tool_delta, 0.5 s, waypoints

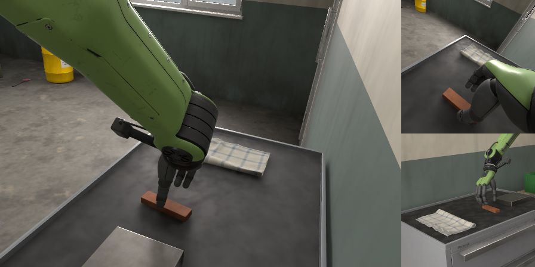R -33 345 440, -20 98 5, 22 -1 97, 51, tips 14 14 125, 21 80 125, 4 80 125, -13 81 122. Camera 391, 4 46 89, 100 -8 0

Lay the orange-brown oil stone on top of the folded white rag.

R495500530498486518501t500500500i500500500m500500500r500500500
